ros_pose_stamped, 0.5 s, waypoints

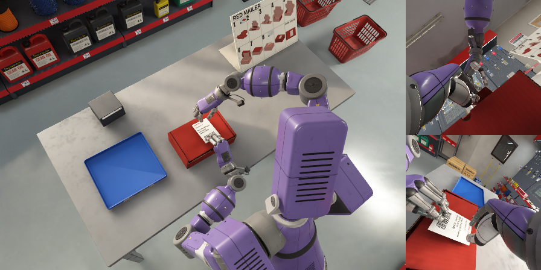R 547 -86 130, -1 7 -100, 24 97 7, 21, tips 15 29 125, 21 64 125, 4 65 125, -12 65 122. L 462 -65 106, 91 -3 -41, -41 15 -90, 0, tips 16 -39 124, 22 -51 126, 4 -50 125, -12 -47 122. Base. Camera 89 331 1235, 32 -29 -90, -58 -81 6
right_pose: {position: {x: 0.5474, y: -0.0856, z: 0.1305}, orientation: {x: -0.122, y: -0.992, z: -0.036, w: 0.009}}
right_gripper: {position: 0.0208}
right_thumb: {thumb_x: 0.0151, thumb_y: 0.0290, thumb_z: 0.1246}
right_index: {index_x: 0.0209, index_y: 0.0644, index_z: 0.1255}
right_middle: {middle_x: 0.0041, middle_y: 0.0653, middle_z: 0.1252}
right_ring: {ring_x: -0.0122, ring_y: 0.0652, ring_z: 0.1217}
left_pose: {position: {x: 0.4624, y: -0.0647, z: 0.1065}, orientation: {x: -0.543, y: 0.643, z: -0.364, w: 0.401}}
left_gripper: {position: 0.0000}
left_thumb: {thumb_x: 0.0159, thumb_y: -0.0386, thumb_z: 0.1238}
left_index: {index_x: 0.0216, index_y: -0.0506, index_z: 0.1256}
left_middle: {middle_x: 0.0039, middle_y: -0.0501, middle_z: 0.1250}
left_ring: {ring_x: -0.0120, ring_y: -0.0474, ring_z: 0.1217}
base: {forward: 0.0000, left: 0.0000, turn_left: 0.000}

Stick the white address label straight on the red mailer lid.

right_pose: {position: {x: 0.5508, y: -0.0679, z: 0.1085}, orientation: {x: -0.109, y: -0.994, z: 0.000, w: 0.000}}
right_gripper: {position: 0.0210}
right_thumb: {thumb_x: 0.0153, thumb_y: 0.0290, thumb_z: 0.1246}
right_index: {index_x: 0.0209, index_y: 0.0642, index_z: 0.1254}
right_middle: {middle_x: 0.0041, middle_y: 0.0655, middle_z: 0.1251}
left_pose: {position: {x: 0.4626, y: -0.0645, z: 0.1068}, orientation: {x: -0.544, y: 0.642, z: -0.362, w: 0.400}}
left_thumb: {thumb_x: 0.0165, thumb_y: -0.0487, thumb_z: 0.1201}
left_index: {index_x: 0.0206, index_y: -0.0437, index_z: 0.1227}
left_middle: {middle_x: 0.0039, middle_y: -0.0494, middle_z: 0.1247}
left_ring: {ring_x: -0.0119, ring_y: -0.0468, ring_z: 0.1214}
base: {forward: -0.0002, left: -0.0002, turn_left: 0.000}
